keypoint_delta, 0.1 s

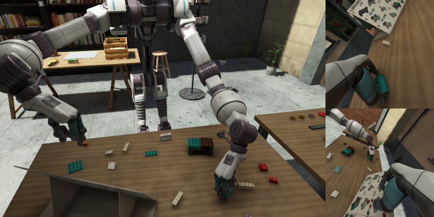R -303 405 483, 0 100 0, 96 0 -26, 26, tips 22 26 153, 22 90 155, 9 54 92. L 261 703 509, 17 97 -18, 72 0 69, 36, tips 21 -19 153, 22 -96 154, 9 -54 88. Base. Camera 723, 0 52 86, 100 1 0

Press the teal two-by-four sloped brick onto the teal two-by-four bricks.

R500500500504500499496500501t500500500i500500500m500500499 L500500500489500490511500510t503464492i505534492m500500496 B500500500
